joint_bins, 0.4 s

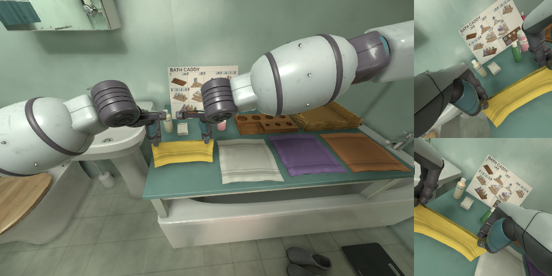R joints -37 143 64 123 57 -70 96, 685 -50 136, 2 0 -100, 100 -1 2, 0, tips 22 45 153, 29 64 155, 7 62 153. L joints 100 51 -66 125 47 -88 66, 687 147 137, 1 0 -100, -100 1 -1, 0, tips 21 -45 153, 28 -65 155, 6 -64 154. Torso joints 369. Base. Head -6 41. Camera 240 -8 526, 75 -7 -66, -10 -100 0

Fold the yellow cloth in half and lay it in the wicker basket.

128 128 128 128 128 128 128 0 128 128 128 128 128 128 128 128 128 128 128 128 128 128 128 128 0 128 128 128 128 128 128 128 128 128 128 128 128 128 128 128
